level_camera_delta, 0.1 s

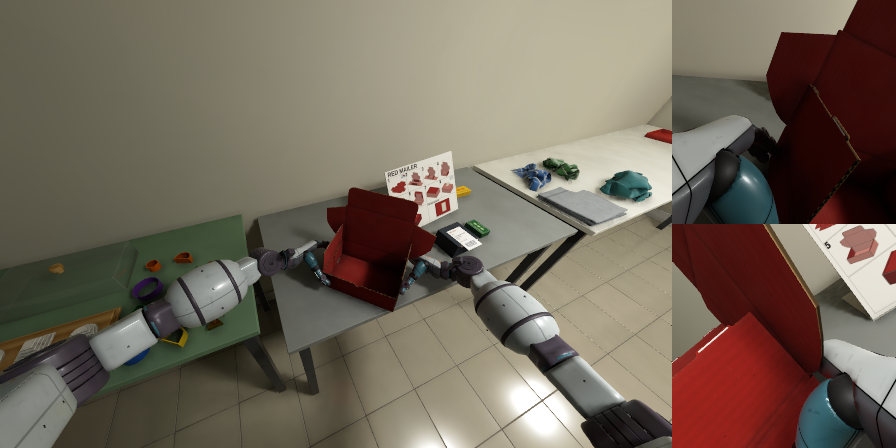R 207 692 491, -88 37 -29, -28 9 96, 119, tips 15 -17 150, 31 159 131, 6 161 132. L -18 680 523, 78 60 -15, -16 -4 -99, 119, tips 21 22 147, 29 -138 149, 6 -139 150. Base. Head 0 42. Camera 1516, 0 67 74, 100 0 0

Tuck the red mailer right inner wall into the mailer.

R505500504500517500500t502506502i500500500 L502500498500501500500t500499500i502505502m500500500 B500500500
